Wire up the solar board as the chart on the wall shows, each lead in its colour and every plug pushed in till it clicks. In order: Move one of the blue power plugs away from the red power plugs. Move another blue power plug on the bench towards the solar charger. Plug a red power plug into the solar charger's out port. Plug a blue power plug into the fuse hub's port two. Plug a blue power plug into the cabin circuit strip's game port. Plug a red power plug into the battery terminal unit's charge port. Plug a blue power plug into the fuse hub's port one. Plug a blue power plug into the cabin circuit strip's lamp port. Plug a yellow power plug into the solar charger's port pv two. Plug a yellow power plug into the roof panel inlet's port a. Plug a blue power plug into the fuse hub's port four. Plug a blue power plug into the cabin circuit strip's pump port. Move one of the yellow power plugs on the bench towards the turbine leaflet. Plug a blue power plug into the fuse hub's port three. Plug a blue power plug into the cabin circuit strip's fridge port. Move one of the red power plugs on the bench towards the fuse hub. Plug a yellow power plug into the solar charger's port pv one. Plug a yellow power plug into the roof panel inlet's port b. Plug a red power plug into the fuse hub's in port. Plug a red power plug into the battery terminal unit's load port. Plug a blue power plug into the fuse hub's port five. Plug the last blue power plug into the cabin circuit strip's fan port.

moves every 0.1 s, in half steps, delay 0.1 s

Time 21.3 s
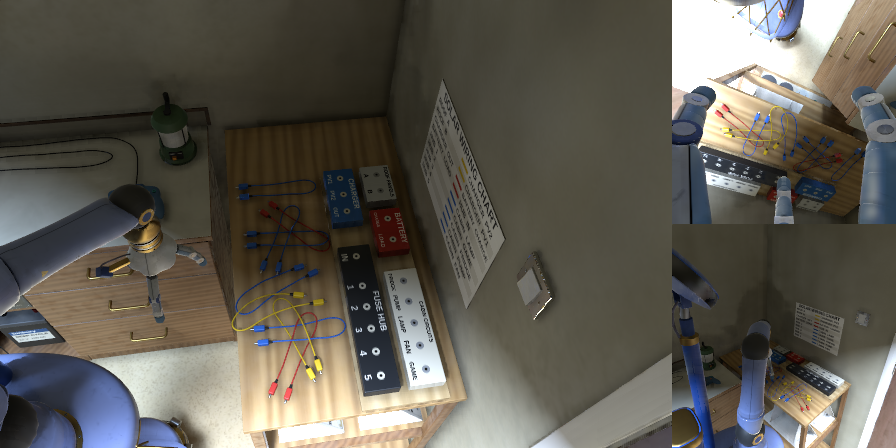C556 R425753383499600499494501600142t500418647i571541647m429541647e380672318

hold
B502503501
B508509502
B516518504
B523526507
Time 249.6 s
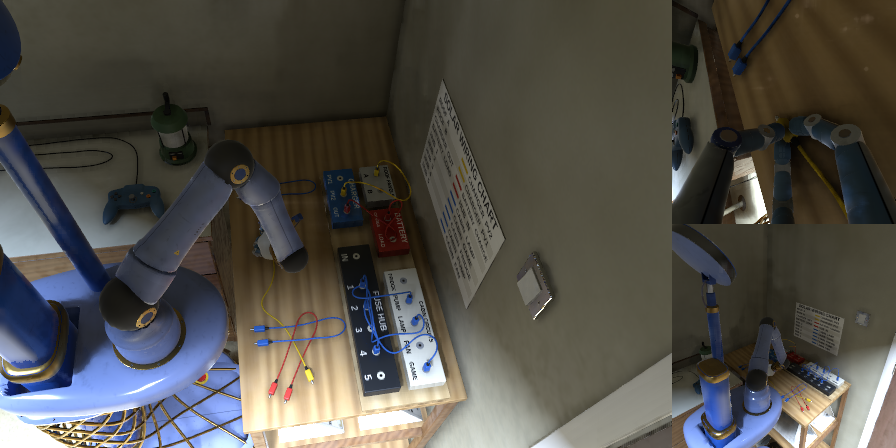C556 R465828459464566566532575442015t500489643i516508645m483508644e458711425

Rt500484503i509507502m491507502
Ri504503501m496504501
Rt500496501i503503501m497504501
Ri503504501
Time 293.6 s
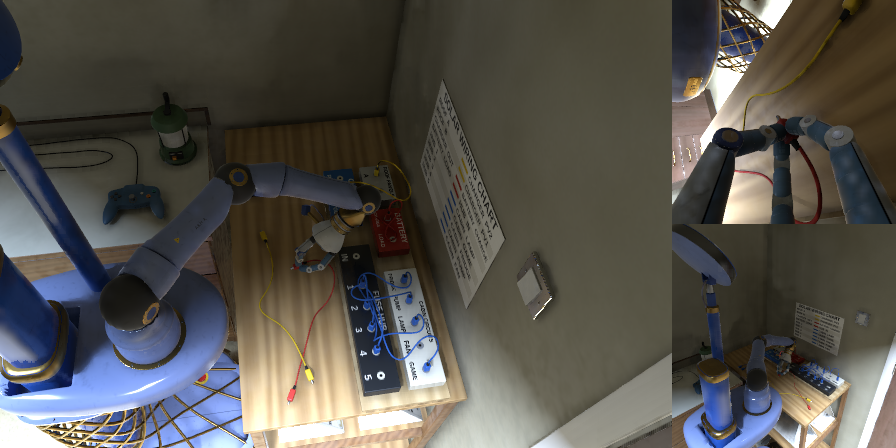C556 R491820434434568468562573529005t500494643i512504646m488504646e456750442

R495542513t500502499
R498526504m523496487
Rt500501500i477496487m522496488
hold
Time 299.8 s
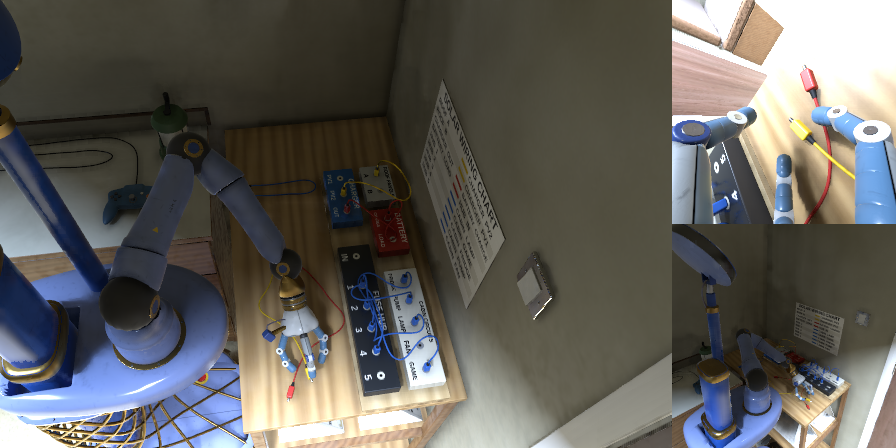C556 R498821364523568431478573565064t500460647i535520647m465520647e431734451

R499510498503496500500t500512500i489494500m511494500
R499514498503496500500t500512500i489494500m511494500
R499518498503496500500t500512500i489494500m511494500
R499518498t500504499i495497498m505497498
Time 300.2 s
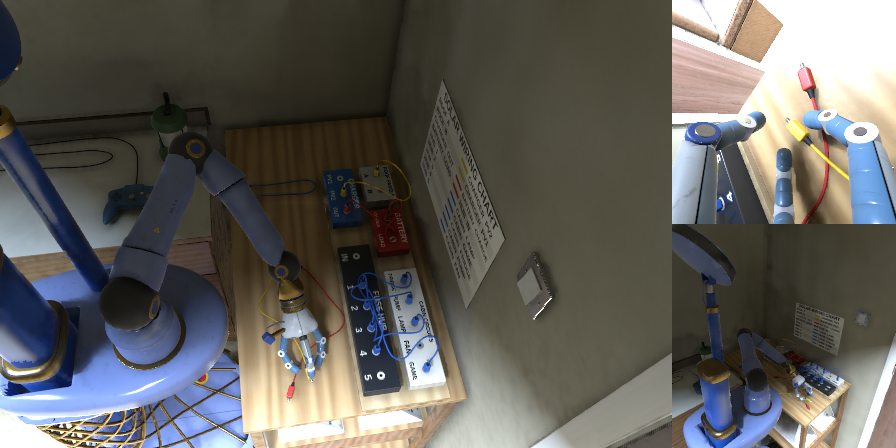C556 R498823364524569432477572565042t500472647i525515647m475515647e433733450

R499518498t500510496i487492494m513492494
R500516500t500501500i499499500m501499500
R500512500t500506498i494496498m507496498
R500506500t500509497i489494495m511494495
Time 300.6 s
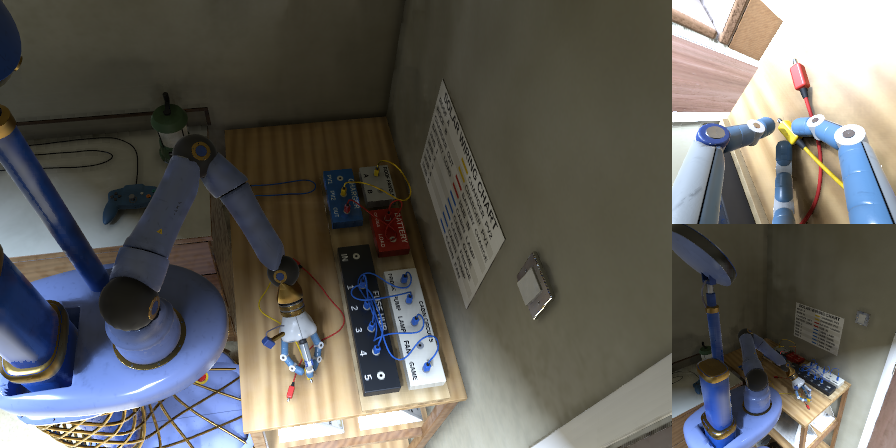C556 R498827364525570433476572565021t500481645i516509645m485509645e435735450

Rt500512495i486492492m515492492
Rt500495503i505504503m495504503
Ri506507504m493507504
Ri506508505m492508504
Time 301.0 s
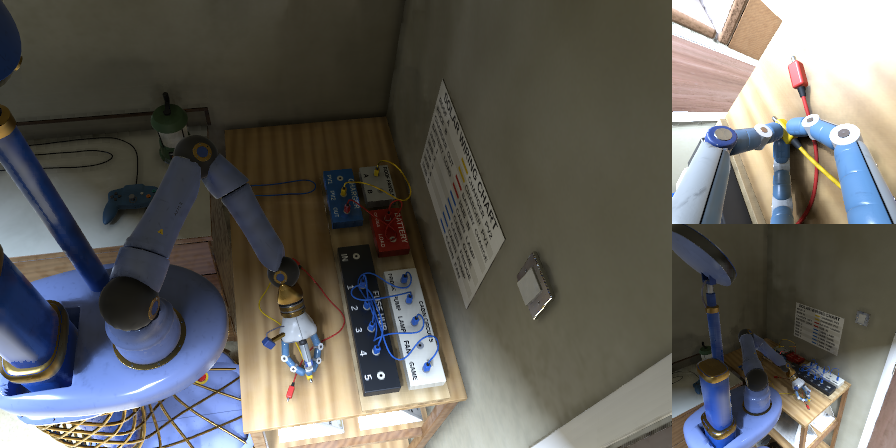C556 R498828364525570433476572565015t500486644i515507645m486507645e435735450

Ri504504502m496503501
R500502500t500505500i497499500m504498500
R500506500t500505500i496498500m509495500
R500508500t500505500i496498500
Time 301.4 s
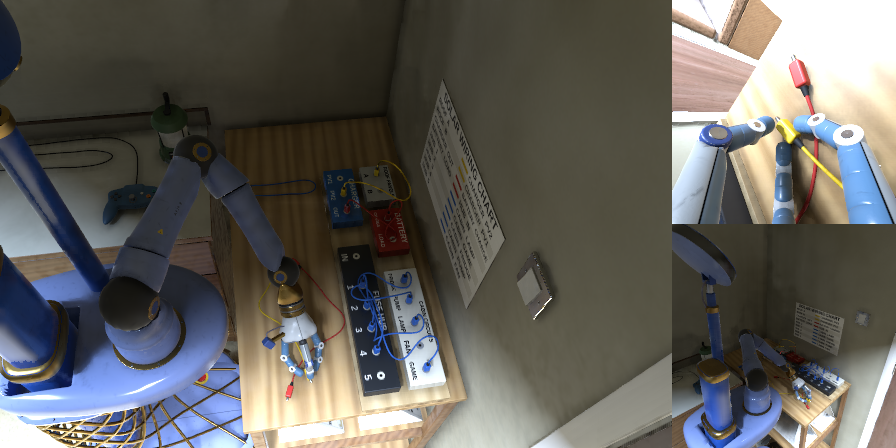C556 R498828364525570433476572565020t500483647i517509646m483509646e435736450

Rt500505500i496499500m505498500
Rt500502499i497500499m503500498
Rt500508496i488496495m511496494
R500498497t500512493i482492490m518492489
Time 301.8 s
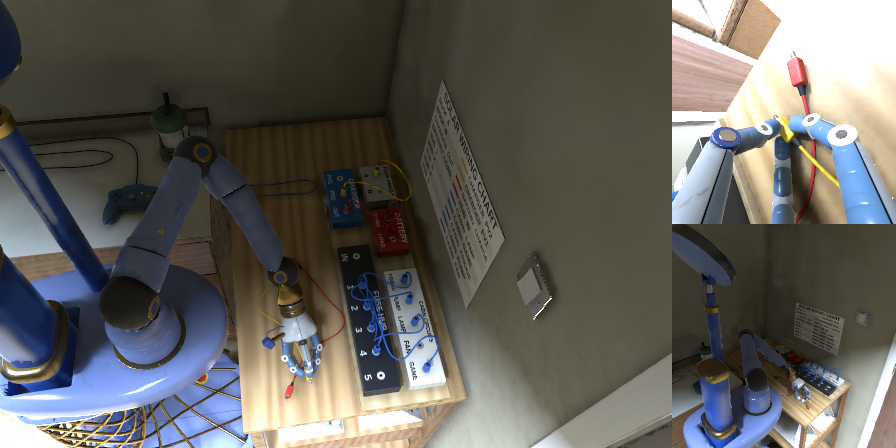C556 R498828364525570433476572565011t500488646i515505646m488505646e435736450

R500490497t500515492i477490487m522489486
R500478500i477490486m523489485
R500466500
R500460500i478491487m522490486
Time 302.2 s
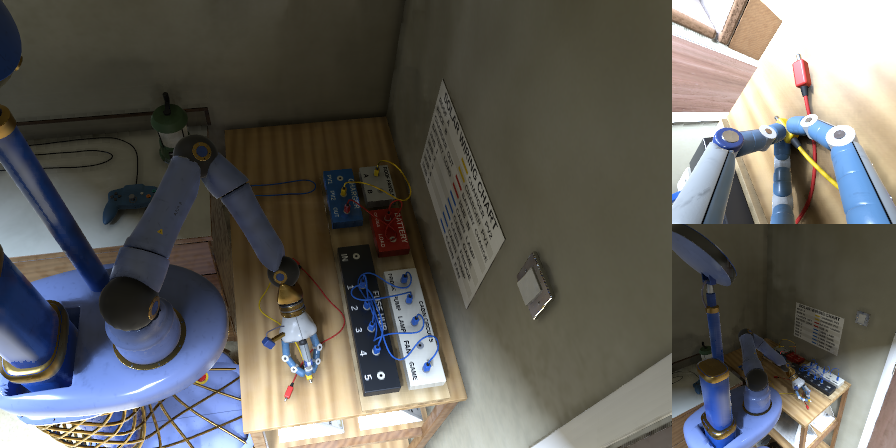C556 R498825364525570433476572566005t500494643i513504646m489504646e433733450

R500458500t500509495i479491488m521490487
R500466500i480492488m520491487
hold
R502496499t500508496i481492489m520491488
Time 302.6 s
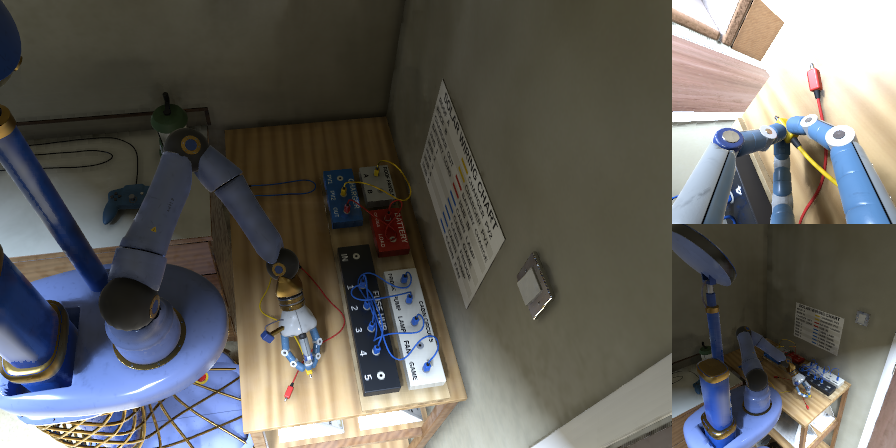C556 R498817364525570433476571566005t500494643i513504646m489504646e431729449

Rt500507496m519492488
Ri481493489
Rt500507496i482493490m518492489
R501494509500498500500
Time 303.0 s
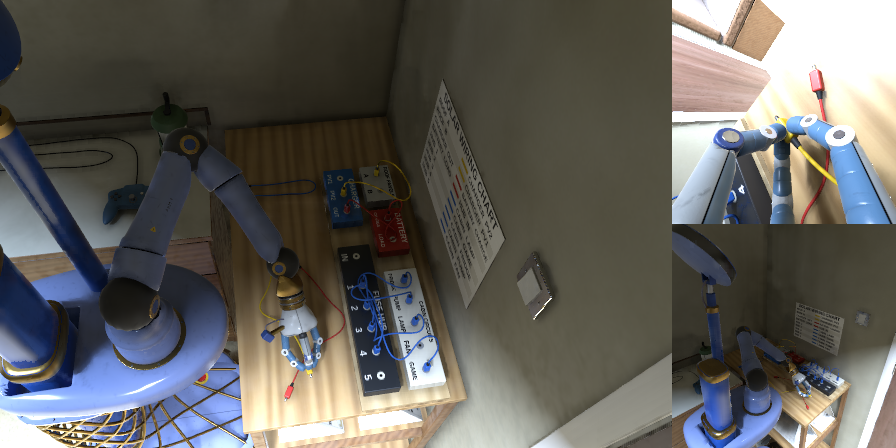C556 R498817364525570433476572566005t500494643i513504646m489504646e431729449

R502480528499492506500
R504468551498482514500t500506497m518493490e453494509
R509462572496470522500e439496511
R511460585494460529500i483494491e439494507
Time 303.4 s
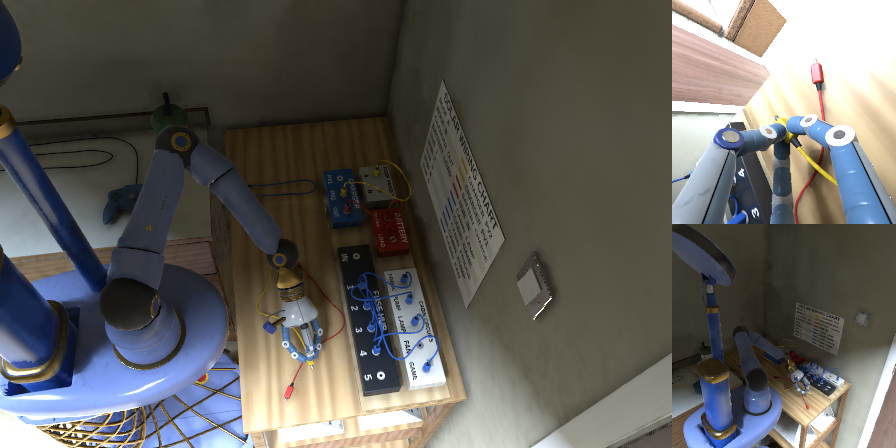C556 R499812372526571435464570562005t500494643i513504646m489504646e421728451

R512464590491452536500e447488501
R511470588489448537500e454488498
R510474584491446536500t500505497i484494491m517493490e462490498
R509478579490444534500e470490496
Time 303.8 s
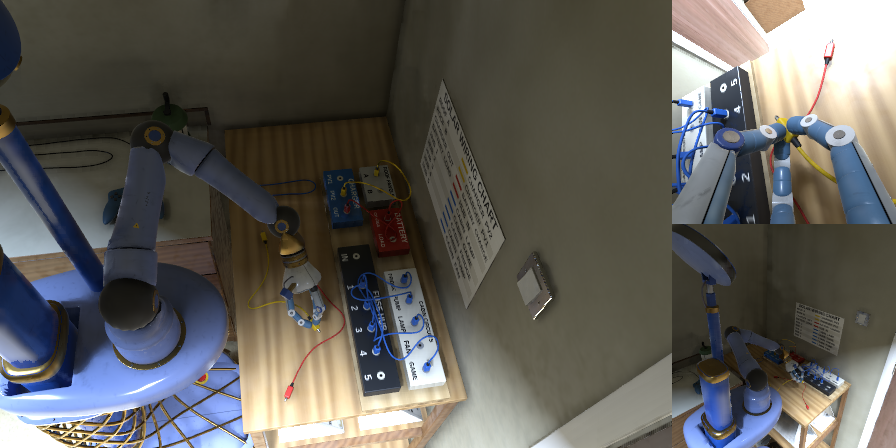C556 R501805392530574440428559537005t500494643i513504646m489504646e411726451

R509482575489444533500e473492497
R509484572489444533500e479494498
R510484569488444531500e483494497
R509486567486442529500e488496496
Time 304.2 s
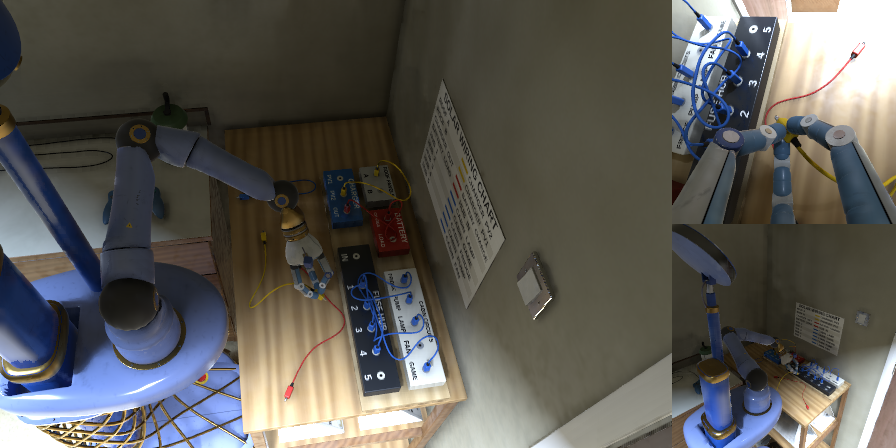C556 R504801408535578448408540497005t500494643i513504646m489504646e406724450

R507488566486442529500e489490495
R507488566485442528500e492492496
R507490566484442526500e494490495
R507490566483442524500e493494497
